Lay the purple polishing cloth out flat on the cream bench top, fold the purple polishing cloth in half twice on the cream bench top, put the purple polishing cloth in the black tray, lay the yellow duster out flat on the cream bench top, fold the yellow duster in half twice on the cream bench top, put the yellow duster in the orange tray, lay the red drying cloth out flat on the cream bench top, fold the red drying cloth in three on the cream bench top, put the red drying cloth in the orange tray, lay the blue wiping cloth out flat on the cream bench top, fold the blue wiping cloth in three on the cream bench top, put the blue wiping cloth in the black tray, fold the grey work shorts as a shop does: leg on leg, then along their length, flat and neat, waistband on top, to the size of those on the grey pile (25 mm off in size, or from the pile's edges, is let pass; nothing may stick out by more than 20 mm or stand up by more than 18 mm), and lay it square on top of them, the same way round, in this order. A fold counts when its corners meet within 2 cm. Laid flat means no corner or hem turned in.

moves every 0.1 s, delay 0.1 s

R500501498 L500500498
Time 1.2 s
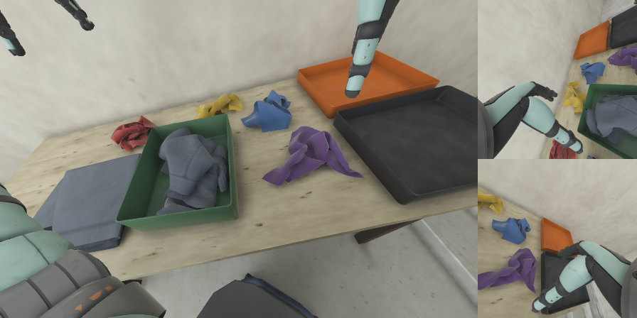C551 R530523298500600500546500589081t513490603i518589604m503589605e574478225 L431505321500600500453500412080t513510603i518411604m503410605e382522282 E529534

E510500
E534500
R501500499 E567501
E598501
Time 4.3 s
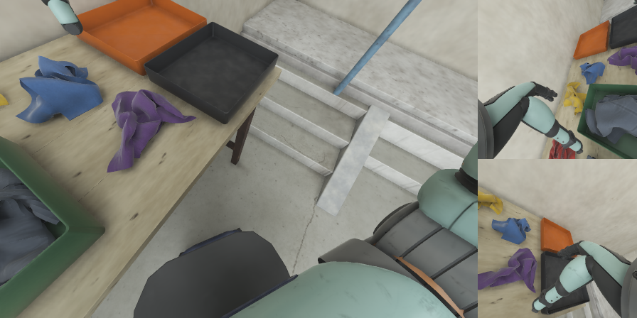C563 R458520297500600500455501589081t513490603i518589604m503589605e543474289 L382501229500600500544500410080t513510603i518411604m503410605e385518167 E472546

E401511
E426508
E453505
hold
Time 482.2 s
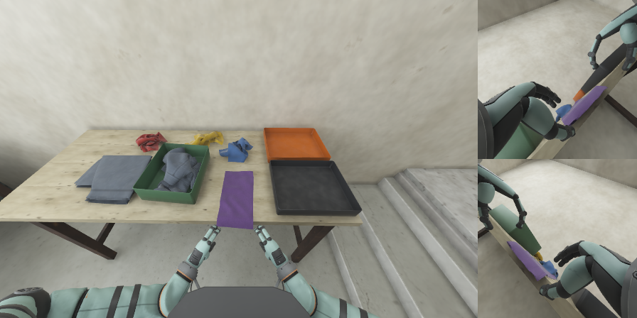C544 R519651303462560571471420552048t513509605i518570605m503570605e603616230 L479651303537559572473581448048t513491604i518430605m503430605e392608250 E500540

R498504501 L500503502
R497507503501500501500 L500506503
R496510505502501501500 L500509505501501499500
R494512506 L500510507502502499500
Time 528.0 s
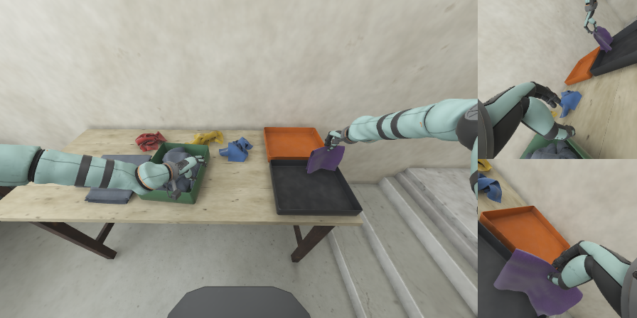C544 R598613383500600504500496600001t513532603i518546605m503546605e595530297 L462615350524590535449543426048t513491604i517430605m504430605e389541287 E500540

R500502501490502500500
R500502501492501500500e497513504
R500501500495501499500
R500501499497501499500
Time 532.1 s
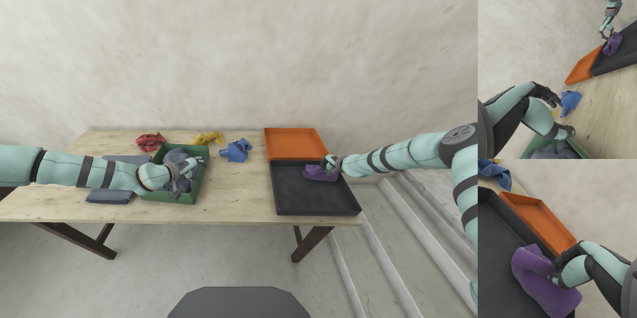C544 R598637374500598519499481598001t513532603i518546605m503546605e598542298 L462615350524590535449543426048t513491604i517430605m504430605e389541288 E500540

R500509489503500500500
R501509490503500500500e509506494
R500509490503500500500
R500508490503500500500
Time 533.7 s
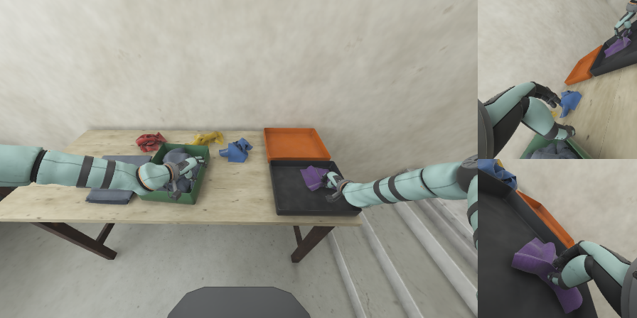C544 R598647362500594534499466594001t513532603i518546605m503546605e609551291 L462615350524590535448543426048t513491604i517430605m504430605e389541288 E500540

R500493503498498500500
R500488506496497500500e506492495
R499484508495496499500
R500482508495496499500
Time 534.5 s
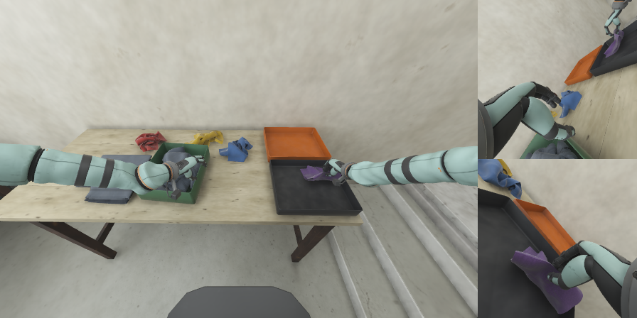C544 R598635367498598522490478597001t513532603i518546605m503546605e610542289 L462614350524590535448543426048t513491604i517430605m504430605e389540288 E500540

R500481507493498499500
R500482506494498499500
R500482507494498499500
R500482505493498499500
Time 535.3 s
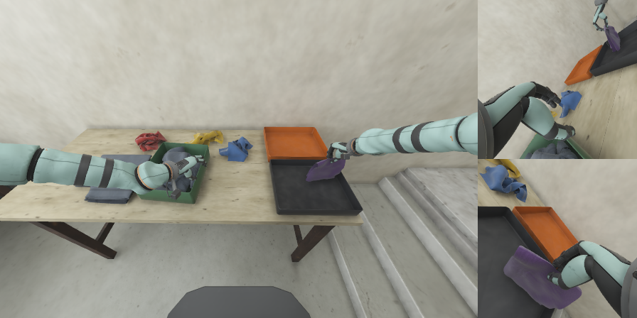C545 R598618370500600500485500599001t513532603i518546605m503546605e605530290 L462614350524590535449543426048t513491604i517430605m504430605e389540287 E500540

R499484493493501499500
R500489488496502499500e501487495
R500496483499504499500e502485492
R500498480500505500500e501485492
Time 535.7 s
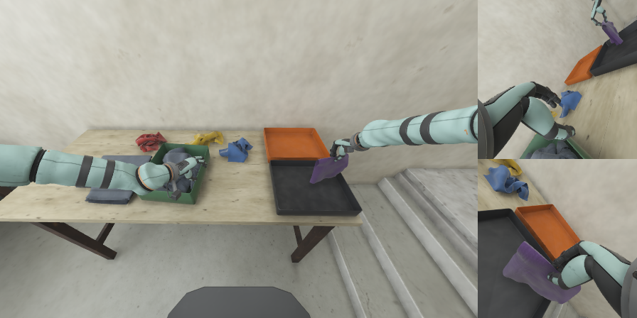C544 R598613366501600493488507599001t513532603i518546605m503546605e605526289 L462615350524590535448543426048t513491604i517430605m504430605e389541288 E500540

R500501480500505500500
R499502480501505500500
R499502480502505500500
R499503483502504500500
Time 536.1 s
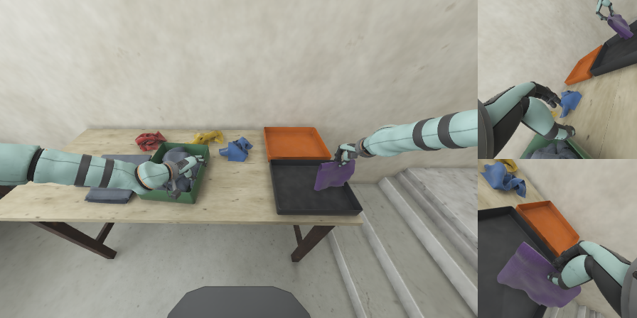C544 R599612358501600494496506600001t513532603i518546605m503546605e607519284 L462614350524590535449543426048t513491604i517430605m504430605e389540287 E500540

R499503487501503500500
hold
R499501497
hold
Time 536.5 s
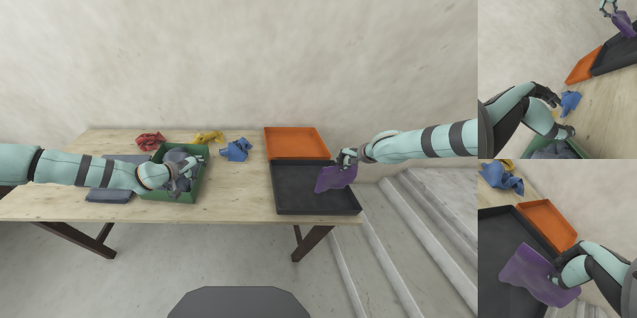C544 R598613354501600496499504600001t513532603i518546605m503546605e611519280 L462614350524590535448543426048t513491604i517430605m504430605e389540288 E500540

hold
hold
hold
hold
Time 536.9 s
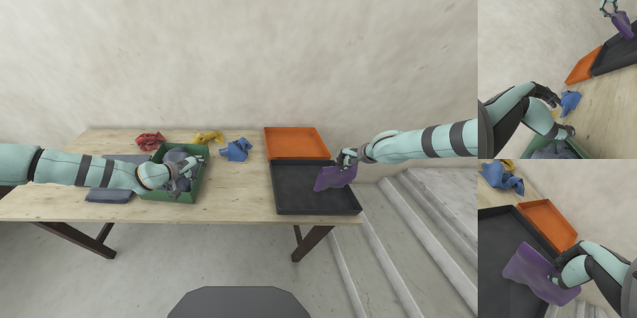C544 R598613354501600496499504600001t513532603i518546605m503546605e611519280 L462614350524590535448543426048t513491604i517430605m504430605e389540288 E500540

hold
hold
hold
hold
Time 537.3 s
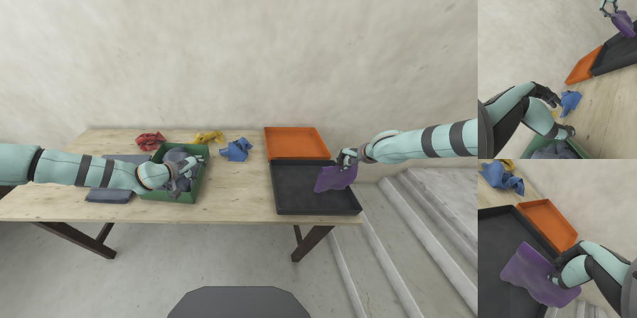C544 R598613354501600496499504600001t513532603i518546605m503546605e611519280 L462614350524590535448543426048t513491604i517430605m504430605e389540288 E500540

hold
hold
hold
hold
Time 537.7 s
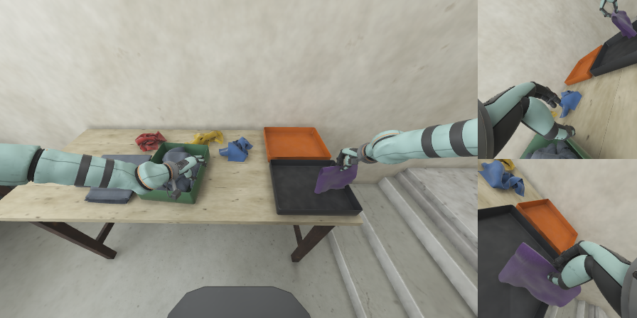C544 R598613354501600496499504600001t513532603i518546605m503546605e611519280 L462614350524590535448543426048t513491604i517430605m504430605e389540288 E500540

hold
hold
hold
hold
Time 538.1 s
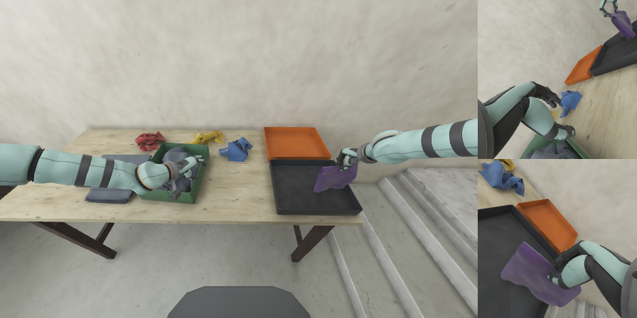C544 R598613354501600496499504600001t513532603i518546605m503546605e611519280 L462614350524590535448543426048t513491604i517430605m504430605e389540288 E500540

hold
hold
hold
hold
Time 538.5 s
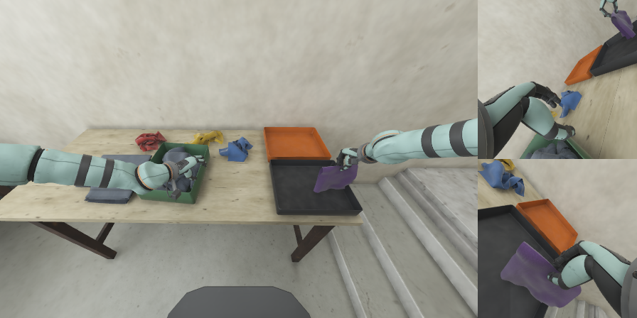C544 R598613354501600496499504600001t513532603i518546605m503546605e611519280 L462614350524590535448543426048t513491604i517430605m504430605e389540288 E500540

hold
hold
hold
R499504499
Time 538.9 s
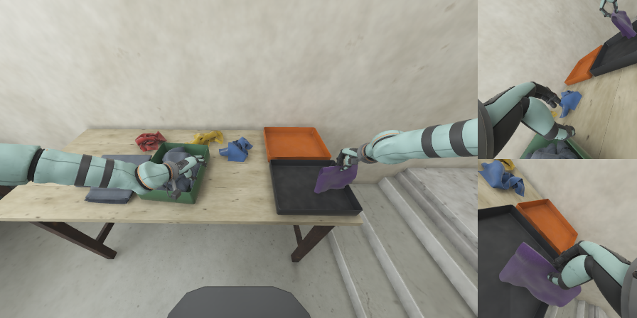C544 R598613354501600496499504600001t513532603i518546605m503546605e611519280 L462614350524590535448543426048t513491604i517430605m504430605e389540288 E500540

R497506500501500500500e505508499
R496508500
R497510499501500501500
R496511500501500501500e507513499
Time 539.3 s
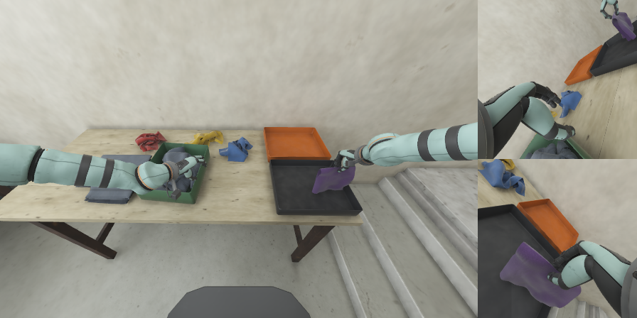C544 R597616354501600497499503600001t513532603i518546605m503546605e612522280 L462614350524590535448543426048t513491604i517430605m504430605e389540288 E500540

R496510501
R499510502501500500500
R499510505e501511503
R499509506
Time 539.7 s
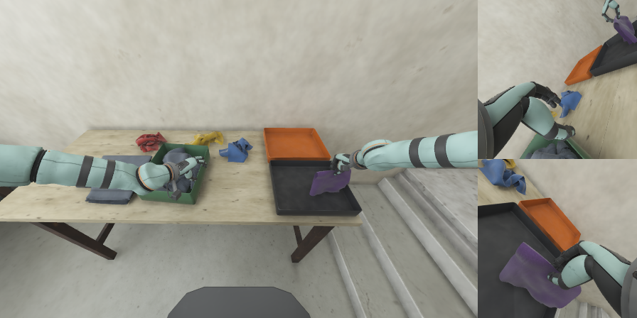C544 R596621356500600497499503600001t513532603i518546605m503546605e614528281 L462615350524590535448543426048t513491604i517430605m504430605e389541288 E500540

R499509506
R499508508e498511507
R500510509e499514506
R500511509e499514507
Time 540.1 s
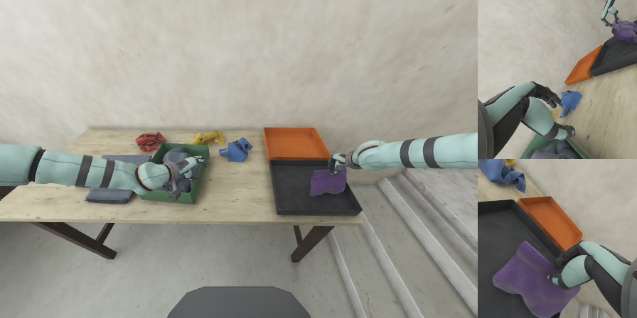C544 R596625359500600497499503600001t513532603i518546605m503546605e613532283 L462615350524590535448543426048t513491604i517430605m504430605e389541288 E500540

R500512509500500500500e498516506
R500511510e497515507
R500512510500500500500
R500511510
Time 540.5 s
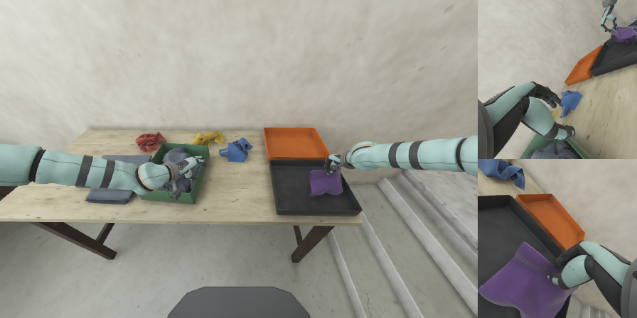C544 R596630364500600497499503600001t513532603i518546605m503546605e612538286 L462615350524590535448543426048t513491604i517430605m504430605e389540288 E500540

R500510511500500500500
R501512510
R501512510
R500511510499500499500
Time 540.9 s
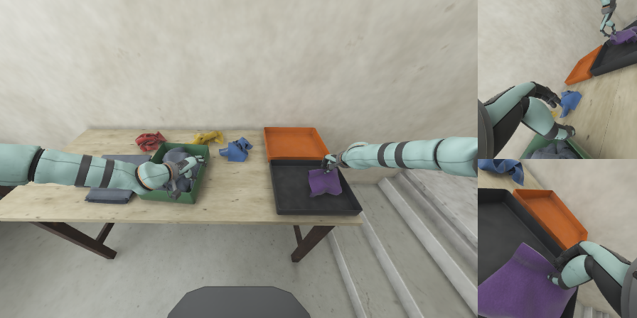C544 R596634368500600496499504600001t513532603i518546605m503546605e608543291 L462615350524590535449543426048t513491604i517430605m504430605e389540288 E500540

R500510510
R500510510500500500500
R500510510
R500511510500500500500
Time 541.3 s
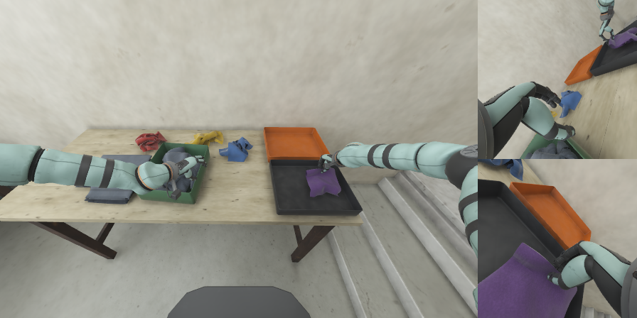C544 R596639373500600495499505600001t513532603i518546605m503546605e605550293 L462615350524590535448543426048t513491604i517430605m504430605e389540288 E500540

R500510510
R499509510
R499508509
R500507508500500500500
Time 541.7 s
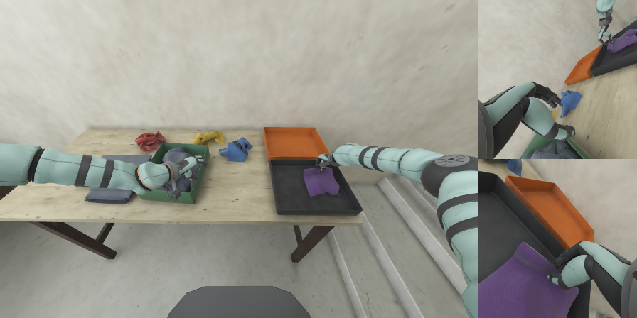C544 R596643378500600494499506600001t513532603i518546605m503546605e602558295 L462615350524590535448543426048t513491604i517430605m504430605e389540288 E500540

R500507508
R499508508
R499507507500500499500
R500506505
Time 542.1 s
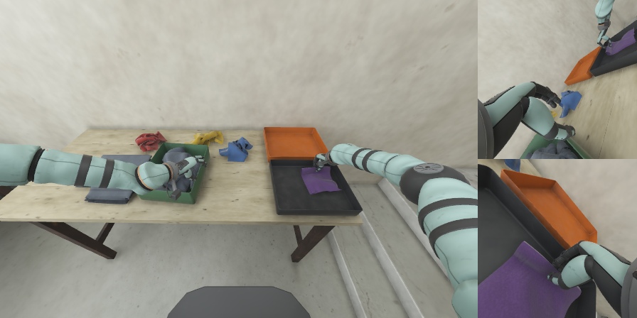C544 R596646382500600493499507600001t513532603i518546605m503546605e597566297 L462615350524590535448543426048t513491604i517430605m504430605e389540288 E500540

R500505503500501500500
hold
R500500500500500500500
hold
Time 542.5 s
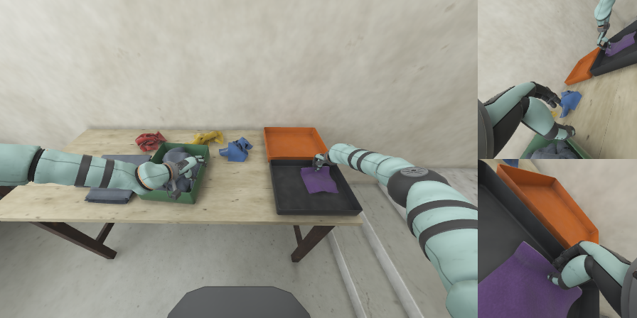C544 R596648383500600493499507600001t513532603i518546605m503546605e593570298 L462615350524590535448543426048t513491604i517430605m504430605e389540287 E500540

hold
hold
R500502499t501507498i500495498m500498499
R500503498t500500499i500501500m500503500
R500501499t500492501i500508501m500509501
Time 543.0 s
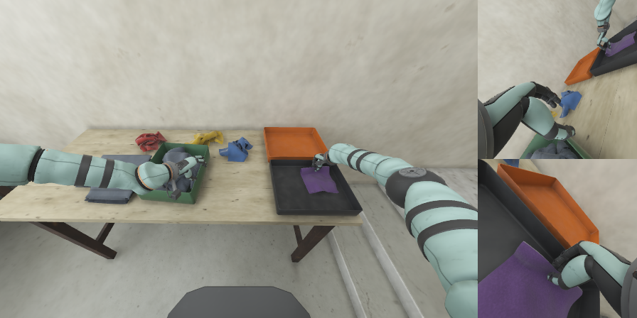C544 R595648383500600493499507600003t513532603i518547605m503547605e593570298 L462615350524590535449543426048t513491604i517430605m504430605e389540287 E500540

R501498500t500490501i500510500m500510500
R500497500t500491501i500509500m500509500
R500497500m500506500
R500497500i500502500
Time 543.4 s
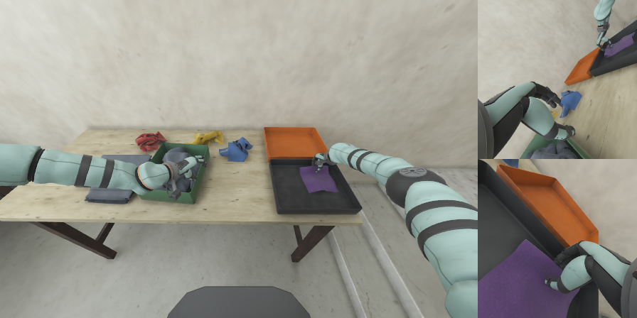C544 R596647384500600493499507600021t513523604i518556605m503557605e593570298 L462615350524590535448543426048t513491604i517430605m504430605e389540288 E500540

R500497500
hold
hold
hold
R499495500m500500501
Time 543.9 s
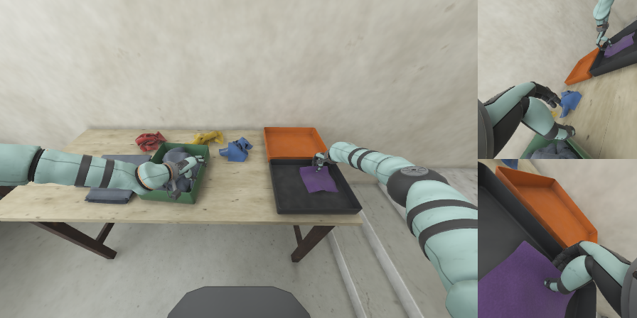C544 R596646384500600493499507600024t513522604i518557605m503559605e593569298 L462615350524590535448543426048t513491604i517430605m504430605e389540288 E500540

R499488501
R499481501m500498500
R498477500
R493476497501499500500
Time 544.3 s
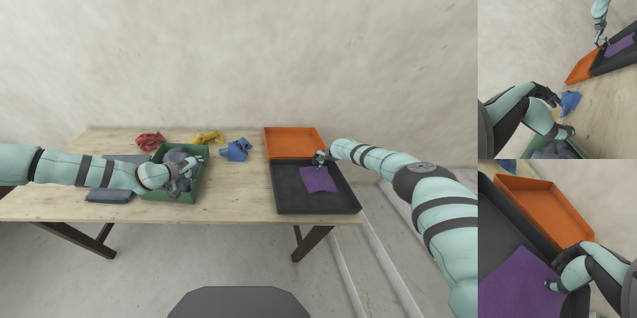C544 R596641385500600493499507600024t513521604i518557605m503559606e595565298 L462615350524590535448543426048t513491604i517430605m504430605e389540287 E500540

R489478493502497500500e512470497
R487479490502496500500
R487480489502496500500
R486481489502496500500
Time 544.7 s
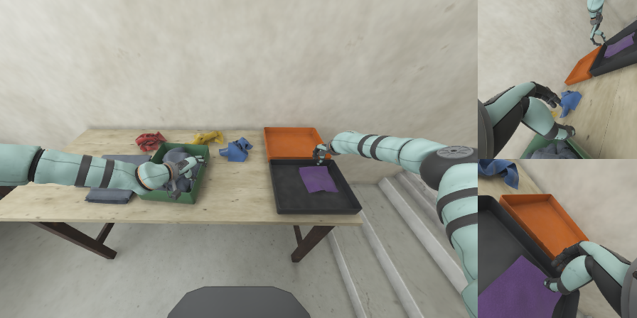C544 R591631383501600496496504600023t513521604i518557605m503557605e600553297 L462615350524590535448543426048t513491604i517430605m504430605e389541287 E500540

R485481490502497500500
R483484490502497501500
R481487490502496501500
R479490491501496500500
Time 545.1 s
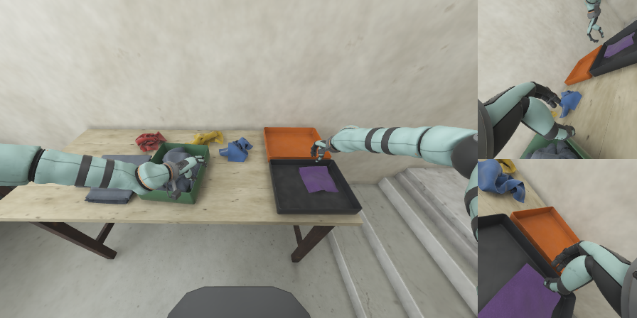C544 R585623379501600499491501600023t513521604i518557605m503557605e603542294 L462615350524590535448543426048t513491604i517430605m504430605e389541288 E500540

R478491491501496500500
R477492491501496501500
R477493490501496501500
R477493490502496500500e497489500
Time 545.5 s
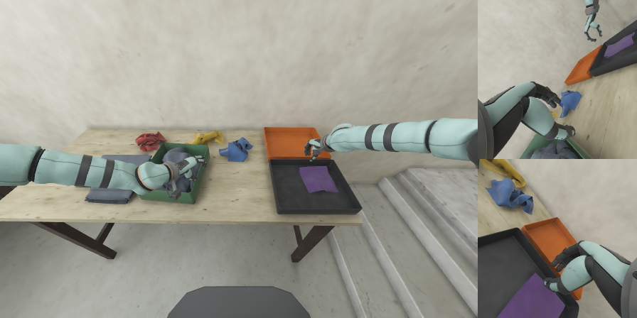C544 R576619375500600502485498599023t513521604i518557605m503557605e603537294 L462615350524590535449543426048t513491604i517430605m504430605e389541288 E500540

R477493490502496500500
R480494492501497501500
R486496494501498501500
R493498496
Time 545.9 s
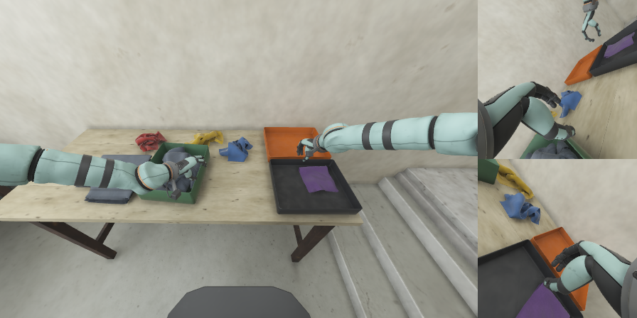C544 R566615372500600504479496598023t513521604i518557605m503557605e603533293 L462614350524590535449543426048t513491604i517430605m504430605e389540288 E500540

hold
R500501499
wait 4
R501501498
hold
